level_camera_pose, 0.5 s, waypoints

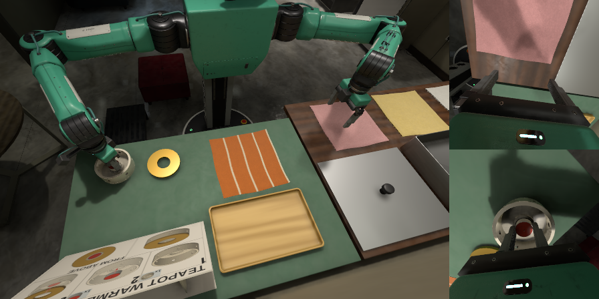R -380 667 344, 0 100 0, -84 0 54, 36. L 465 575 536, 0 100 0, 22 0 -97, 110. Base. Camera 711, 3 85 53, 100 -4 0
R405667336500600500416500554036 L616644384500600500522500403110 B500500500

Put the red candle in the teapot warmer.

R405670336500600499416500554000
